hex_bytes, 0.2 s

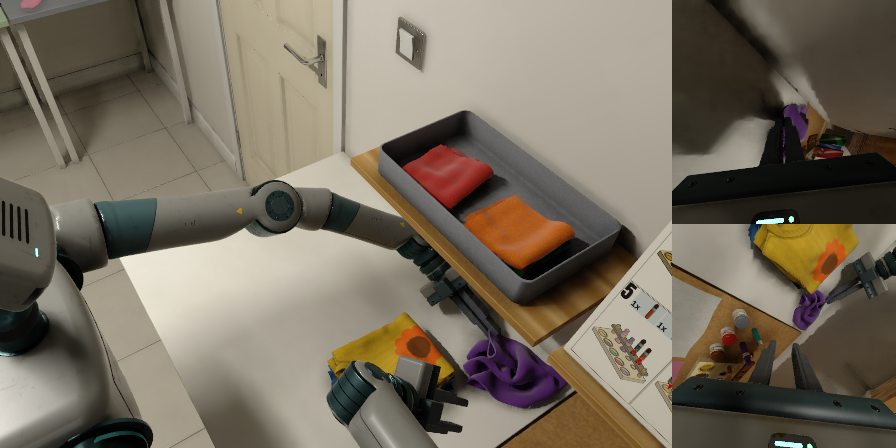R 193 898 430, 62 74 26, 28 -51 81, 29. L 340 1087 712, 65 50 -57, 59 -80 -3, 5. Base. Camera 1115, 0 73 69, 100 0 0

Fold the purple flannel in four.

800800800800800800C517FD7E17FB800800800F2B800800800
